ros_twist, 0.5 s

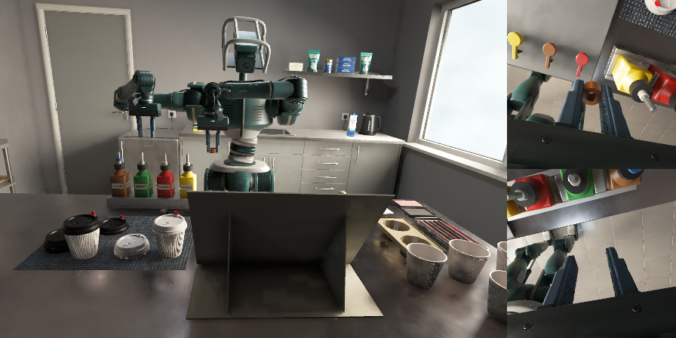R 278 -379 262, 0 0 -100, 1 -100 0, 36. L 377 -112 233, -1 0 -100, 7 -100 -1, 20. Base. Camera 1458 -36 467, -96 7 -27, 6 100 5

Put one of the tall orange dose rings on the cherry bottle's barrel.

right_twist: {linear: {x: 0.000, y: 0.000, z: 0.000}, angular: {x: 0.00, y: 0.00, z: 0.00}}
right_gripper: {position: 0.036}
left_twist: {linear: {x: -0.014, y: -0.119, z: 0.028}, angular: {x: 0.01, y: 0.00, z: -0.12}}
left_gripper: {position: 0.000}
cmd_vel: {linear: {x: 0.000, y: 0.000}, angular: {z: 0.000}}
